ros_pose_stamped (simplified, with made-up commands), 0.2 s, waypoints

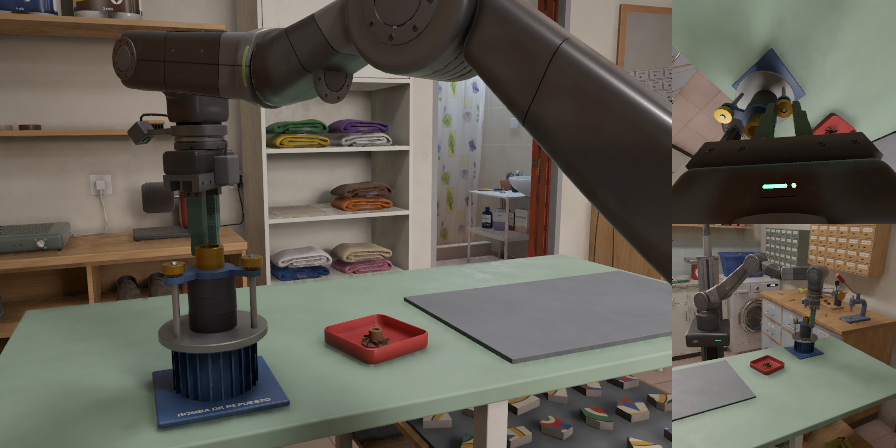R 552 528 181, 0 0 -100, 98 -21 0, 23. Camera -165 350 318, 99 1 -16, 1 -100 -1
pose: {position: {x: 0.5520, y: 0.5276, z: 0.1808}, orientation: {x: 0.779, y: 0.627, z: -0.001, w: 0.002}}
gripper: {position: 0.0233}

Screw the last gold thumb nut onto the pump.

pose: {position: {x: 0.5521, y: 0.5278, z: 0.1806}, orientation: {x: 0.779, y: 0.627, z: -0.002, w: 0.002}}
gripper: {position: 0.0373}
